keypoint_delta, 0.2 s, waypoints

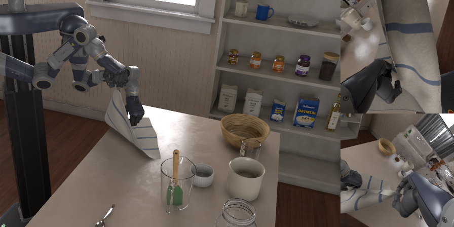R -163 644 1354, 4 100 -8, 98 -5 -19, 0, tips 18 37 106, 19 50 107, 6 45 62, -10 43 56, -22 42 51. L -130 891 1492, -26 96 7, -56 -20 80, 0, tips 18 -37 106, 20 -51 108, 6 -44 72, -10 -40 64, -21 -39 57. Camera 904, 4 48 88, 100 -7 0

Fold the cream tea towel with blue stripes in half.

R500500500500500500500500500t504523484i505480484m500500501r500500500l501500501 L500500500498500503503501496t503477483i505521481m500500497r500500497l501499498
